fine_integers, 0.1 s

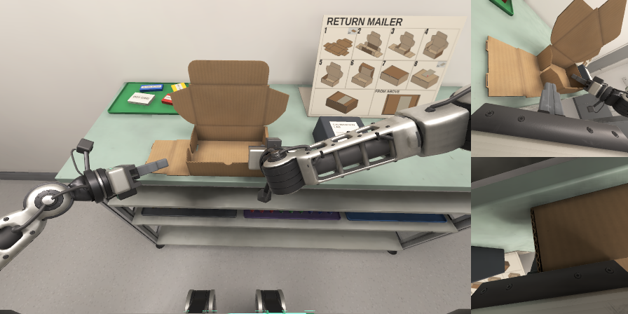R 466 -88 38, 80 -2 -60, 2 100 0, 9. L 397 184 61, 63 -70 -33, -43 -67 60, 0. Base. Head 0 52. Camera 115 0 444, 62 0 -78, 0 -100 0
46560,-8843,3780,274,22186,-123,881,39688,18398,6147,20540,-1495,10575,0,0,0,0,-17,9010

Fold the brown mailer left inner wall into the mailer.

46615,-8871,3670,280,22200,-144,16,38188,19327,5218,19027,3533,10884,0,13,-13,-4,2,9000
